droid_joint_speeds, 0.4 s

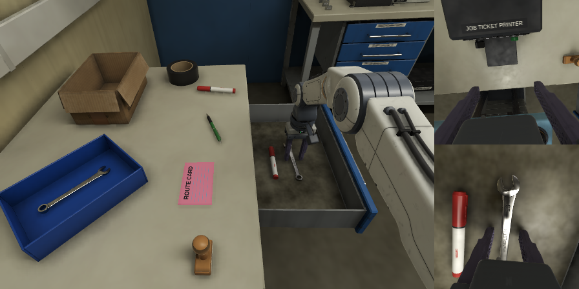R joints 88 76 51 0 53 -1, 301 -766 718, 0 0 -100, -100 -6 0, 36. L joints -44 20 69 0 91 44, 591 -119 1162, 0 0 -100, 0 -100 0, 80. Torso joints 666. Camera 503 -180 1348, 6 -72 -70, -100 -4 -5

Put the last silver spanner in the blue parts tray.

[0.00, 0.03, -0.03, 0.00, 0.01, 0.00, 0.55, 0.00, 0.00, 0.00, 0.00, 0.00, 0.00, 0.00, 0.000]
